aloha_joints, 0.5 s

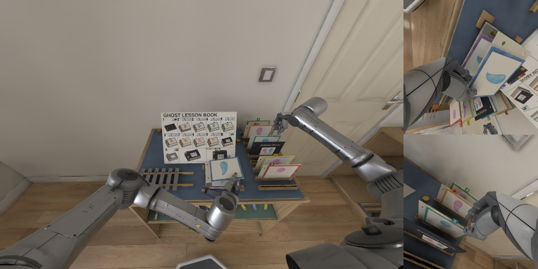R joints 17 66 -10 101 50 -69 32, 628 -567 976, 0 0 -100, 98 -19 0, 18, tips 16 33 134, 25 68 135, 6 68 135, -11 68 132. L joints 59 6 -106 105 -9 -72 -78, 444 -246 890, 76 -65 5, 2 10 99, 0, tips 17 -42 134, 26 -59 136, 6 -58 135, -11 -46 60. Torso joints 763. Base. Head -12 41. Camera 137 -21 1469, 73 -15 -67, -20 -98 0
[1.025, 0.106, -1.846, 1.835, -0.164, -1.253, -1.362, 0.00, 0.017, -0.042, 0.134, 0.026, -0.059, 0.136, 0.006, -0.058, 0.135, -0.011, -0.046, 0.060, 0.294, 1.156, -0.177, 1.762, 0.876, -1.196, 0.559, 0.18, 0.016, 0.033, 0.134, 0.025, 0.068, 0.135, 0.006, 0.068, 0.135, -0.011, 0.068, 0.132, 0.763, 0.000, 0.000, 0.000, -0.205, 0.724]

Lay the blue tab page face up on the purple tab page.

[1.024, 0.104, -1.847, 1.829, -0.165, -1.250, -1.362, 0.00, 0.016, -0.060, 0.127, 0.023, -0.048, 0.131, 0.006, -0.051, 0.132, -0.011, -0.046, 0.060, 0.294, 1.156, -0.177, 1.762, 0.876, -1.195, 0.558, 0.18, 0.015, 0.033, 0.134, 0.025, 0.068, 0.136, 0.006, 0.068, 0.136, -0.011, 0.068, 0.132, 0.763, 0.000, 0.000, 0.000, -0.205, 0.724]
